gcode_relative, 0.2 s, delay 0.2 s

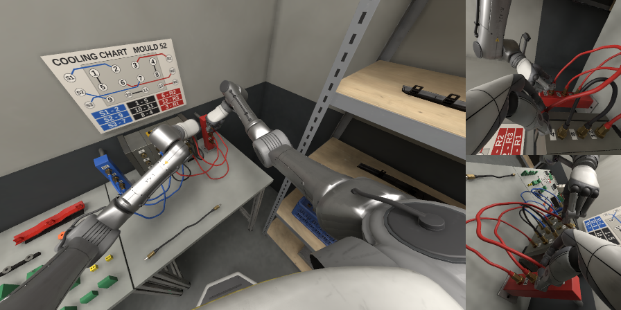R 814 -141 190, 37 14 -92, -29 96 3, 0, tips 18 39 123, 19 60 124, 7 48 68, -11 46 60. L 751 -22 243, 71 10 -69, -32 93 -20, 0, tips 18 -40 123, 19 -62 124, 7 -49 68, -11 -47 61. Base. Camera 132 -26 713, 65 -22 -73, -32 -95 0

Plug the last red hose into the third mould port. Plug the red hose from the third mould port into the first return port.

T1 G91 G1 X-1.1 Y-0.8 Z-0.5
T2 G91 G1 X0.5 Y0.3 Z-0.3
